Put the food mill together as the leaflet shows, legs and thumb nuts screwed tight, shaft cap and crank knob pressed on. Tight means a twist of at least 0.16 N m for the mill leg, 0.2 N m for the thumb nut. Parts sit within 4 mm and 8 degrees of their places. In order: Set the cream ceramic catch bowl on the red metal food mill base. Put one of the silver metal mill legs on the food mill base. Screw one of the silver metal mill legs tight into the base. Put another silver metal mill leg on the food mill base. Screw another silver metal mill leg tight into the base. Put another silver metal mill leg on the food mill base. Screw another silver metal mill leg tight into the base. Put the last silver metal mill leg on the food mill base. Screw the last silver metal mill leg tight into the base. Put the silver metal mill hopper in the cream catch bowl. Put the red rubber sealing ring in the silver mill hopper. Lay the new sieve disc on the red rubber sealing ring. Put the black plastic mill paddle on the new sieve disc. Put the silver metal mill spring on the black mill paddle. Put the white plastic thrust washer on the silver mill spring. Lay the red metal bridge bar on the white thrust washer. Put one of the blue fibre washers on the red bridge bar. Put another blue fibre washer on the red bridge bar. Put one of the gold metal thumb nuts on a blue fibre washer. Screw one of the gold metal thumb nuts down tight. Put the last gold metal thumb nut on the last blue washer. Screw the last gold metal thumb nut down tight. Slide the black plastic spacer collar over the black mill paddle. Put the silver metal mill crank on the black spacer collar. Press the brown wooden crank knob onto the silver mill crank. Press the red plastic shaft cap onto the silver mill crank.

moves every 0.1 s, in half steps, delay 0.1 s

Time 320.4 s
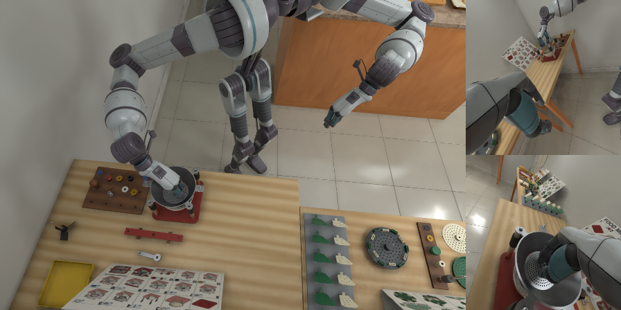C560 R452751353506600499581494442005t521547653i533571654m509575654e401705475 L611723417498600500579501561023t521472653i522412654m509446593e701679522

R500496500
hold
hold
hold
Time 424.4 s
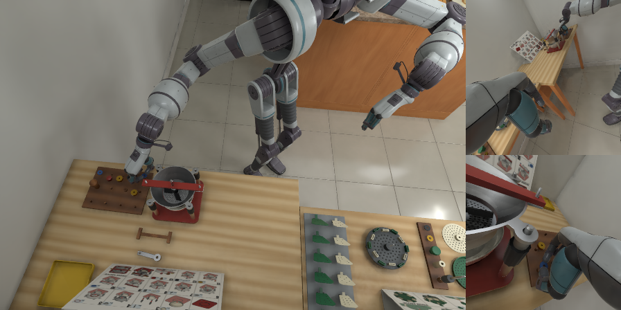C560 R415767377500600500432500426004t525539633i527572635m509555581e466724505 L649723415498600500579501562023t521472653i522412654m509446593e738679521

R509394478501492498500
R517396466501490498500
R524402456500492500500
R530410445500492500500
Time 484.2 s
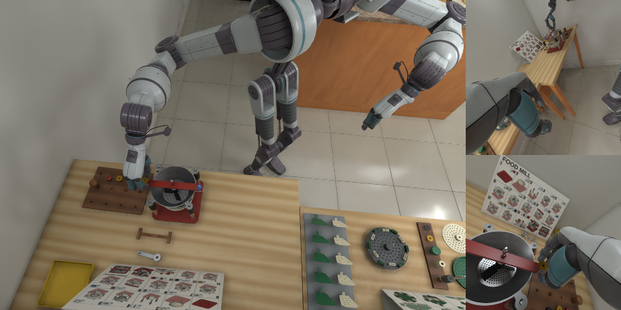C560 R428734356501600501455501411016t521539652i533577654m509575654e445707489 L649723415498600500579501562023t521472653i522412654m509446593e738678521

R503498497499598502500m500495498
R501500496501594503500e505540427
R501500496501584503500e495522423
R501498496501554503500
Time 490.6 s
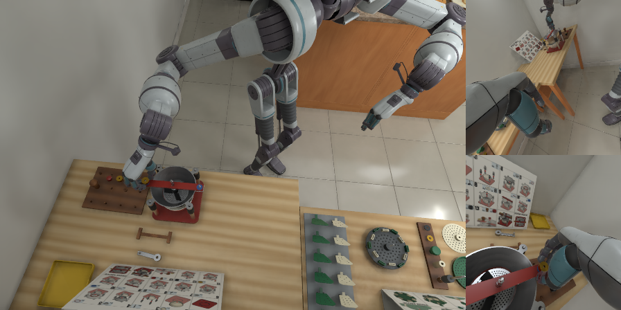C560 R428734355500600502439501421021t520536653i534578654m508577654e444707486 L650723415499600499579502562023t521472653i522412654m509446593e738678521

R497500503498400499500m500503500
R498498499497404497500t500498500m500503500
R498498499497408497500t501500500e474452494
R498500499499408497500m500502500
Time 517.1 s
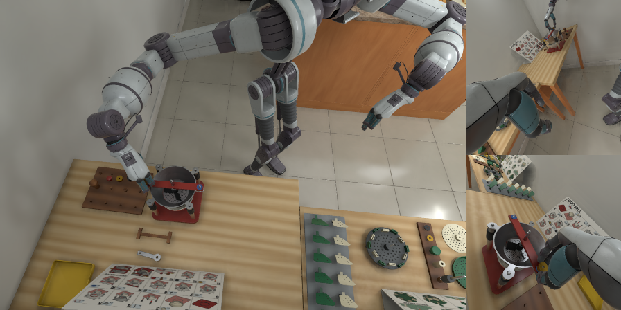C560 R428734355500600500553500415019t521536653i534576655m509577655e436695482 L649723415498600500579501562023t521472653i522412654m509446593e738678521

Rt502521494i499492497m500492496
hold
Rt502521493i498491497m499491496
R501500498500502500500t502525491i498489496m499489495
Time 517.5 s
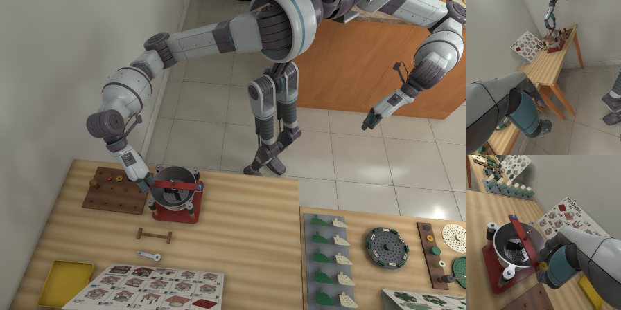C560 R428735355500600500553500415016t521539653i534575654m509576654e436695482 L649723415498600500579501562023t521472653i522412654m509446593e738678521

R499498497500506500500t502526491i498488496
R499498497500514500500t503527490i498487495m500488495
R501498498500524500500
R501498498499540502500
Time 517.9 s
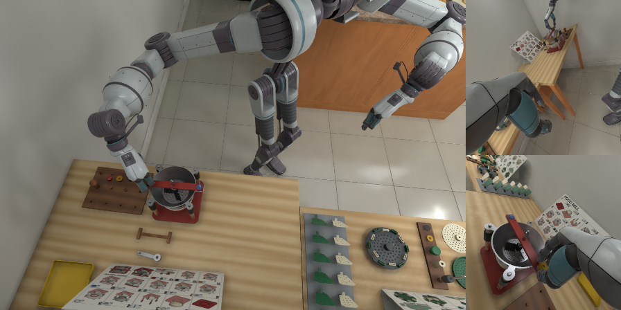C560 R428735355500600501545500411014t521540653i534574654m509575653e436696484 L649723415498600500579501562023t521472653i522412654m509446593e738678521

R501500498499556502500
R503498499499566502500e521520534
R503498499500572500500
R503500499498572499500
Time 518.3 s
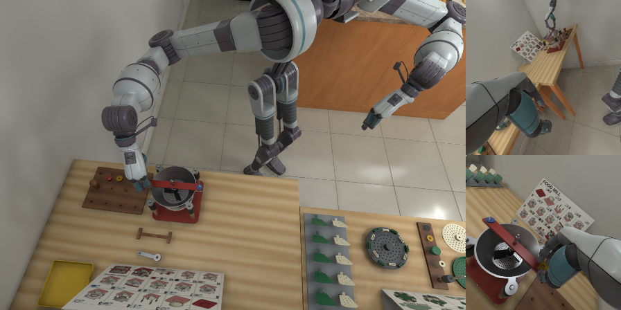C560 R428735355500600501504501400014t520540652i534574654m509575653e440699490 L649723415498600500579501562023t521472653i522412654m509446593e738678521

R503500499497572501500
R503500499499572502500
R503500499499572502500
R501500496499572502500
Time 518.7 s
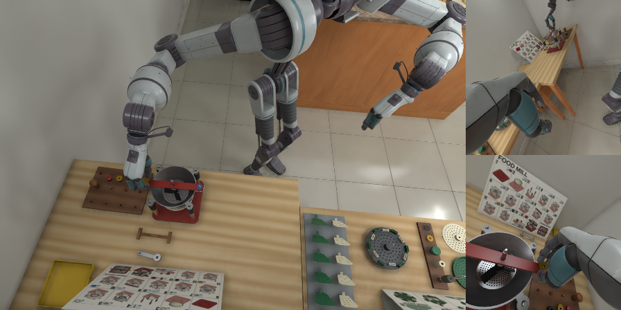C560 R428735355501600500456501410014t520540652i534574654m509575653e444705490 L649723415498600500579501562023t521472653i522412654m509446593e738678521

R501500496499572502500
R501500496502572501500
R501500496502572501500
R501498496502558501500
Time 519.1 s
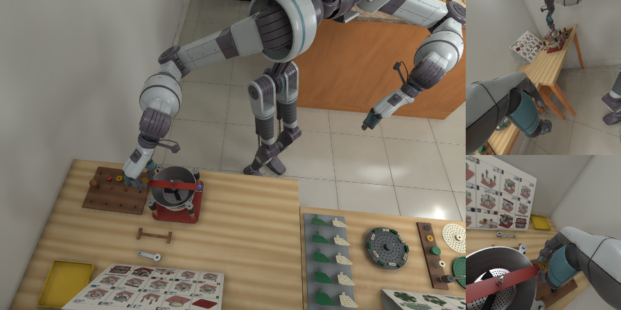C560 R429735355501600500418501442014t519540652i534574654m509575653e447714481 L649723415498600500579501562023t521472653i522412654m509446593e738678521

R501498496501532503500
hold
hold
R500500500500500500500t507527491
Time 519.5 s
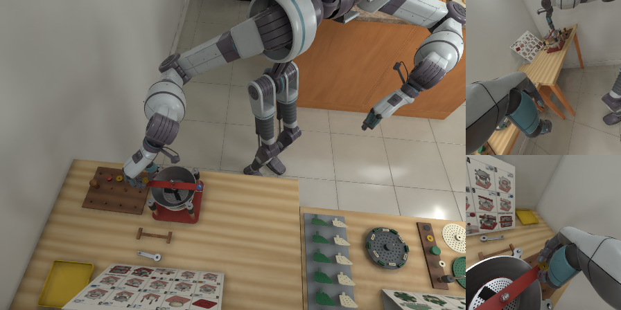C560 R429735355500600500411500454014t519540652i534574654m509575654e447716477 L649723415498600500579501562023t521472653i522412654m509446593e738678521

hold
hold
hold
R500500500
hold
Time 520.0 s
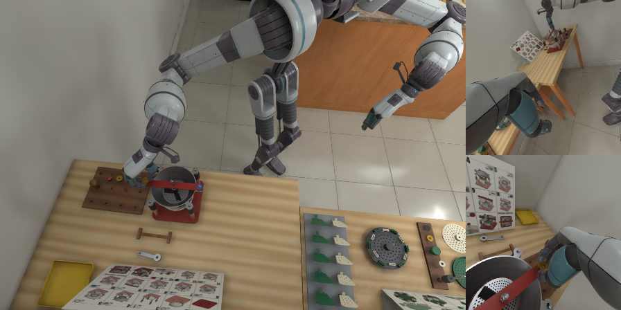C560 R429735355500600500411500455014t520540653i534574654m509575654e447716477 L649723415498600500579501562023t521472653i522412654m509446593e738678521

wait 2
Rt505525491
R501500498500502500500t503512496i499494498m500494498
R501500498502496501500t500499500i500501500m500499500
R501500498502458501500m500501500
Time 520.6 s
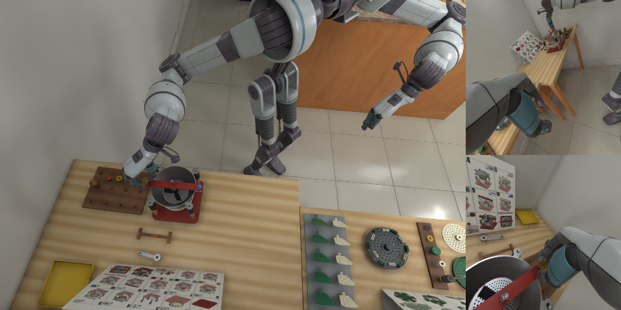C560 R429735355500600500411500455015t520540653i535575654m509576654e447716477 L649723415498600500579501562023t521472653i522412654m509446593e738678521

R500500500501414498500
R499500502501392498500t501500500i500501500m500501500
R497500503499392497500i500502500m500501500
R497500501496398499500t500497500i500504500m500504500
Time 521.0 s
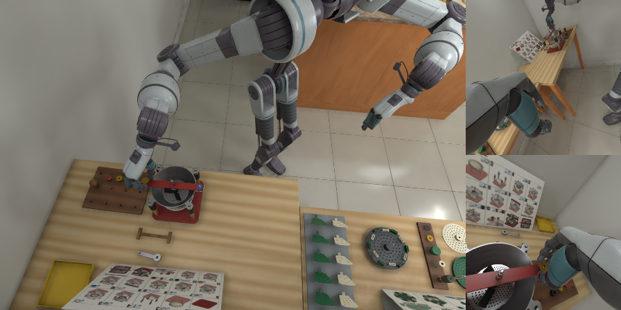C560 R429734355499600502449502414019t521538653i535577654m509578654e443705489 L649723415498600500579501562023t521472653i522412654m509446593e738678521

R498500499497404497500i500504500
R498500499497408497500t499497499i500502500m500503499
R496498499499408497500t500498500m500501500
R496500499499408497500t500499500e476482452
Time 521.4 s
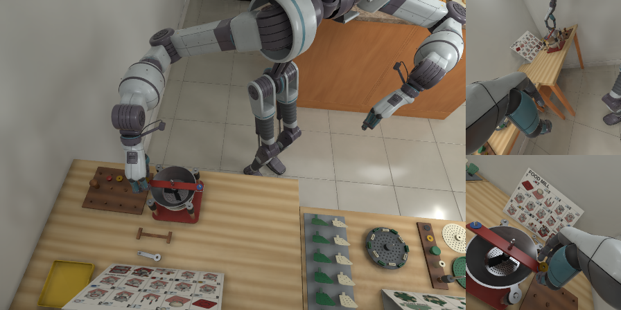C560 R428734355499600501512501401025t520535653i534580654m509581653e437694489 L650723415498600500579501562023t521472653i522412654m509446593e738678521

R496500499499426497500t501503501i499499501m500498501e487508446
R499500497501456498500t501504501i499497501m500497501
Rt501504500i499496500m500496500
R501500503503496499500t501500500i500495500m500495500
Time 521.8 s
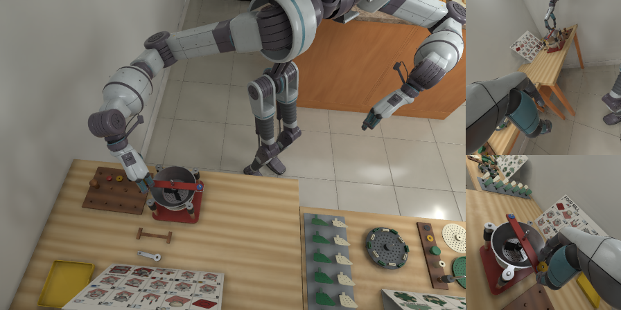C560 R428734355499600500553500415023t521536654i534579655m509579655e435694482 L649723415498600500579501562023t521472653i522412654m509446593e738678521

R501500503t500503499i500499500m501500500
R500500500t501514496i499495498m500496498
Rt502524493i498490496m500491496
Rt503529490i498487495m499487494
